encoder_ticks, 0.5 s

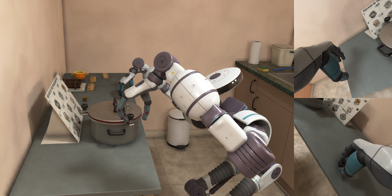R joints -4 60 91 98 93 -99 -29, 373 -800 28, 0 0 -100, 98 17 0, 34, tips 21 32 153, 33 86 155, 9 86 154. L joints 155 44 -68 108 89 -97 50, 701 117 278, 0 0 -100, -97 26 0, 55, tips 21 -20 153, 33 -96 154, 9 -96 154. Torso joints 158. Base. Camera 1144 1121 762, -41 -84 -34, -90 43 4
2003,2727,3080,3168,3106,918,1714,34,21,32,153,33,86,155,9,86,154,3810,2553,1279,3273,3058,942,2611,55,21,-20,153,33,-96,154,9,-96,154,158,0,0,2048

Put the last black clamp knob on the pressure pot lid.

2002,2727,3080,3168,3106,917,1714,12,23,52,148,33,75,152,9,76,152,3810,2553,1279,3273,3058,942,2611,56,21,-20,153,33,-96,154,9,-96,154,158,0,0,2048
